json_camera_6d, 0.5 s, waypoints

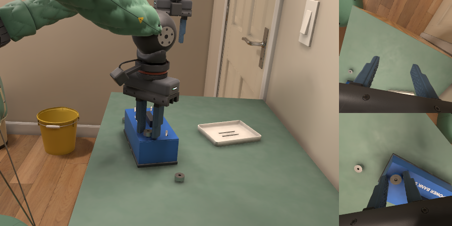R -45 35 787, -7 92 37, -84 -26 47, 29. L 3 -235 1147, -7 92 38, 96 -4 29, 60. Camera 416, 7 -92 -38
{"right": {"position": [-0.045, 0.035, 0.787], "rotation": [-0.534, 0.280, -0.798, -0.842, -0.259, 0.473], "gripper": 0.029}, "left": {"position": [0.003, -0.235, 1.147], "rotation": [-0.281, -0.381, 0.881, 0.957, -0.041, 0.288], "gripper": 0.060}}

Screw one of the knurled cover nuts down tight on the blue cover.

{"right": {"position": [-0.046, 0.035, 0.787], "rotation": [0.291, 0.375, -0.880, -0.954, 0.044, -0.297], "gripper": 0.029}, "left": {"position": [0.003, -0.235, 1.148], "rotation": [-0.283, -0.379, 0.881, 0.956, -0.041, 0.289], "gripper": 0.060}}
